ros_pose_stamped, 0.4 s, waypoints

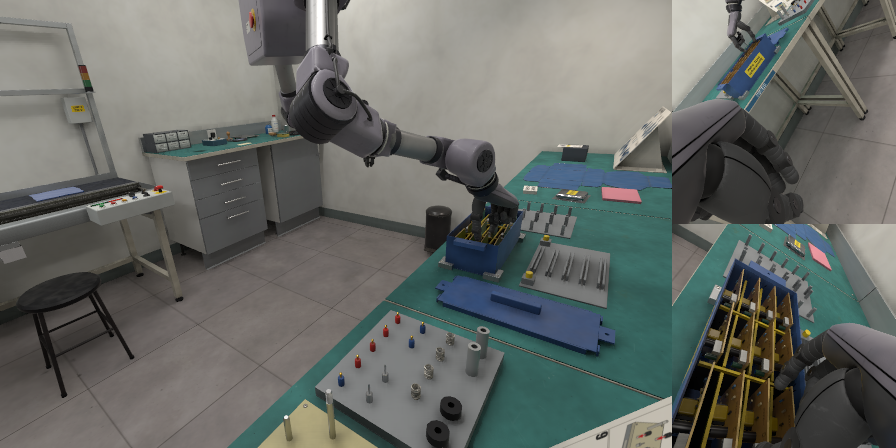R 334 -429 95, 0 0 -100, 99 16 0, 31, tips 16 15 124, 23 78 125, 5 44 74, -11 40 66, -27 38 59. L 407 324 133, 5 -9 -99, 10 99 -9, 8, tips 15 -35 124, 21 -58 125, 5 -58 125, -11 -40 66, -27 -38 59. Base. Camera -273 -985 427, 34 87 -36, 92 -39 -6
right_pose: {position: {x: 0.3341, y: -0.4293, z: 0.0947}, orientation: {x: 0.649, y: 0.761, z: 0.002, w: 0.000}}
right_gripper: {position: 0.0312}
right_thumb: {thumb_x: 0.0155, thumb_y: 0.0147, thumb_z: 0.1239}
right_index: {index_x: 0.0233, index_y: 0.0780, index_z: 0.1251}
right_middle: {middle_x: 0.0050, middle_y: 0.0439, middle_z: 0.0743}
right_ring: {ring_x: -0.0113, ring_y: 0.0400, ring_z: 0.0658}
right_little: {little_x: -0.0270, little_y: 0.0376, little_z: 0.0591}
left_pose: {position: {x: 0.4074, y: 0.3242, z: 0.1332}, orientation: {x: 0.050, y: 0.997, z: -0.046, w: 0.026}}
left_gripper: {position: 0.0079}
left_thumb: {thumb_x: 0.0150, thumb_y: -0.0354, thumb_z: 0.1242}
left_index: {index_x: 0.0215, index_y: -0.0585, index_z: 0.1250}
left_middle: {middle_x: 0.0050, middle_y: -0.0583, middle_z: 0.1254}
left_ring: {ring_x: -0.0113, ring_y: -0.0401, ring_z: 0.0656}
left_little: {little_x: -0.0271, little_y: -0.0376, little_z: 0.0592}
base: {forward: 0.0000, left: 0.0000, turn_left: 0.000}

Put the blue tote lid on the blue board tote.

right_pose: {position: {x: 0.3212, y: -0.4733, z: 0.1183}, orientation: {x: 0.594, y: 0.805, z: 0.006, w: 0.004}}
right_gripper: {position: 0.0318}
right_thumb: {thumb_x: 0.0156, thumb_y: 0.0146, thumb_z: 0.1239}
right_index: {index_x: 0.0232, index_y: 0.0786, index_z: 0.1256}
right_middle: {middle_x: 0.0050, middle_y: 0.0437, middle_z: 0.0746}
right_ring: {ring_x: -0.0113, ring_y: 0.0400, ring_z: 0.0657}
right_little: {little_x: -0.0270, little_y: 0.0376, little_z: 0.0590}
left_pose: {position: {x: 0.4075, y: 0.3241, z: 0.1332}, orientation: {x: 0.050, y: 0.997, z: -0.046, w: 0.026}}
left_gripper: {position: 0.0071}
left_thumb: {thumb_x: 0.0147, thumb_y: -0.0359, thumb_z: 0.1242}
left_index: {index_x: 0.0213, index_y: -0.0585, index_z: 0.1250}
left_middle: {middle_x: 0.0050, middle_y: -0.0584, middle_z: 0.1254}
left_ring: {ring_x: -0.0114, ring_y: -0.0401, ring_z: 0.0657}
left_little: {little_x: -0.0276, little_y: -0.0375, little_z: 0.0588}
base: {forward: 0.0000, left: 0.0001, turn_left: 0.000}
